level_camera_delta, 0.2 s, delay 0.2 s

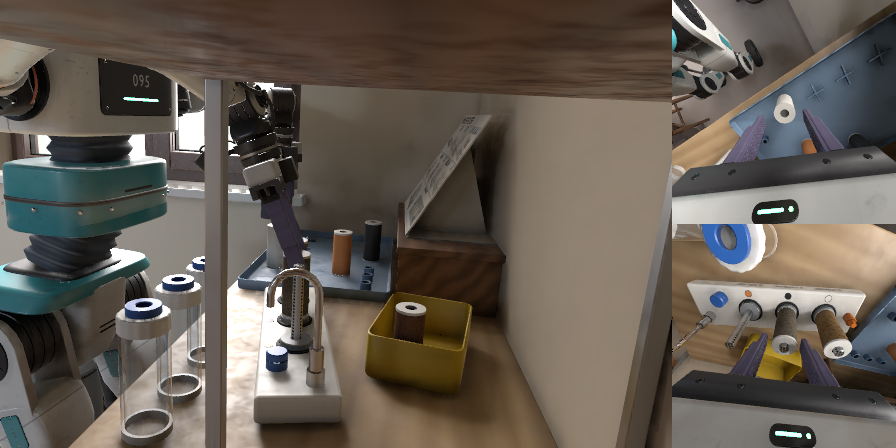R -48 232 782, 37 93 0, -1 0 100, 60. L -130 238 1189, 0 100 0, 52 1 85, 70. Base. Camera 381, 1 21 98, 100 -5 0

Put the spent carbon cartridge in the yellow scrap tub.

R500510500 L500500500 B500500500
